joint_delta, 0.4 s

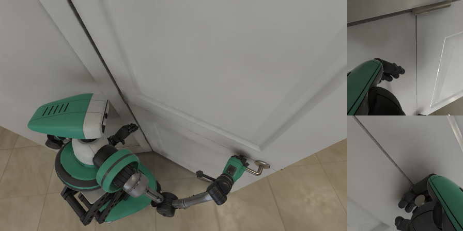R joints 27 44 57 107 -115 81 144, 496 -596 893, 52 -19 -83, 86 15 49, 14, tips 15 32 124, 21 61 125, 4 62 125, -12 61 122, -28 64 110. L joints -18 33 -45 139 15 34 77, 286 -34 834, 13 -84 52, -97 -22 -11, 96, tips 15 12 123, 21 -106 124, 4 -106 125, -13 -107 122, -28 -104 102. Torso joints 67. Camera 183 -545 1738, 34 36 -87, 64 -77 -7

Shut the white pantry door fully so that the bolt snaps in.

R515529440476479465497501t500499501i500500500m500501500r500500500l500500499 L502499501499501498501500t500500500i500500500m500500500l500500500
